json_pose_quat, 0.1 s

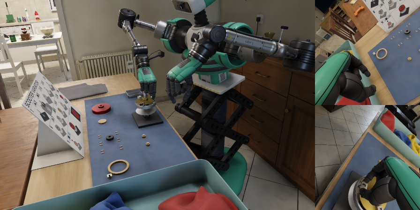R 392 14 130, -1 1 -100, 27 96 1, 5, tips 15 32 124, 16 59 126, 7 45 63, -10 43 56, -22 42 51. L 490 355 259, 0 0 -100, -94 34 0, 11, tips 15 -28 124, 15 -65 126, 6 -44 74, -10 -41 66, -22 -39 59. Base. Camera 913 922 572, -47 -78 -43, -84 54 -6
{"right": {"position": [0.392, 0.014, 0.130], "rotation": [0.008, -0.139, -0.990, -0.005], "gripper": 0.005, "thumb": [0.015, 0.032, 0.124], "index": [0.016, 0.059, 0.126], "middle": [0.007, 0.045, 0.063], "ring": [-0.010, 0.043, 0.056], "little": [-0.022, 0.042, 0.051]}, "left": {"position": [0.490, 0.355, 0.259], "rotation": [0.002, 0.574, -0.819, 0.001], "gripper": 0.011, "thumb": [0.015, -0.028, 0.124], "index": [0.015, -0.065, 0.126], "middle": [0.006, -0.044, 0.074], "ring": [-0.010, -0.041, 0.066], "little": [-0.022, -0.039, 0.059]}, "base": [0.000, 0.000, 0.000]}

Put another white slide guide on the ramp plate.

{"right": {"gripper": 0.006, "thumb": [0.015, 0.031, 0.124], "index": [0.016, 0.061, 0.126], "ring": [-0.011, 0.043, 0.056], "little": [-0.022, 0.042, 0.050]}, "left": {"ring": [-0.010, -0.041, 0.065], "little": [-0.021, -0.039, 0.059]}}
